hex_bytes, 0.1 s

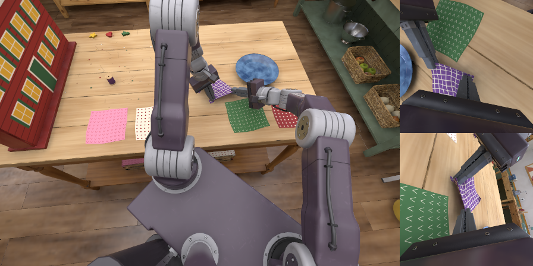R 155 668 540, -59 56 59, -23 -81 54, 2. L 53 677 511, 32 95 -2, -84 27 -47, 2. Camera 698, 0 90 44, 100 0 0

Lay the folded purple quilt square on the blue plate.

800800800800800800FFF800800800800800800FFF
